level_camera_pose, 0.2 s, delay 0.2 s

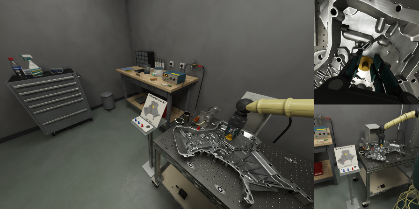R 512 555 515, 0 100 0, 69 0 -72, 32. Base. Camera 617, 0 52 85, 100 0 0
R628639379500600500569500428032 B500500500

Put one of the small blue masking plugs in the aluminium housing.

R626628379500600500569500428031
